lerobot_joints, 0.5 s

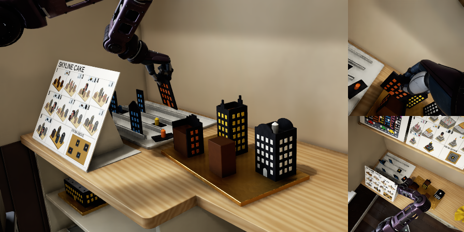R joints 27 111 -65 123 28 -69 131, 290 -559 228, 14 -24 -96, 18 -95 26, 0, tips 13 33 105, 20 46 105, 5 46 105, -8 34 50, -18 34 45. Torso joints 771. Base. Camera -791 -219 486, 90 -30 -31, -34 -94 -8
{"j1.pos": 26.5, "j2.pos": 110.7, "j3.pos": -64.7, "j4.pos": 123.1, "j5.pos": 28.4, "j6.pos": -68.6, "j7.pos": 131.1, "grip.pos": 0, "thumb_x.pos": 12.7, "thumb_y.pos": 33.2, "thumb_z.pos": 104.9, "index_x.pos": 19.9, "index_y.pos": 46.2, "index_z.pos": 105.3, "middle_x.pos": 5.2, "middle_y.pos": 45.9, "middle_z.pos": 105.2, "ring_x.pos": -8.4, "ring_y.pos": 34.4, "ring_z.pos": 50.1, "little_x.pos": -18.2, "little_y.pos": 34.2, "little_z.pos": 44.9, "t1.pos": 771.4, "forward.pos": 0.0, "left.pos": 0.0, "turn_left.pos": 0.0}

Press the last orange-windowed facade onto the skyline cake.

{"j1.pos": 26.5, "j2.pos": 110.1, "j3.pos": -64.2, "j4.pos": 122.5, "j5.pos": 28.8, "j6.pos": -68.9, "j7.pos": 130.5, "grip.pos": 0, "thumb_x.pos": 13.6, "thumb_y.pos": 40.6, "thumb_z.pos": 102.3, "index_x.pos": 19.2, "index_y.pos": 42.9, "index_z.pos": 104.1, "middle_x.pos": 5.5, "middle_y.pos": 42.8, "middle_z.pos": 103.8, "ring_x.pos": -8.4, "ring_y.pos": 34.1, "ring_z.pos": 50.7, "little_x.pos": -17.9, "little_y.pos": 34.2, "little_z.pos": 44.7, "t1.pos": 771.4, "forward.pos": -47.2, "left.pos": 9.6, "turn_left.pos": -1.5}
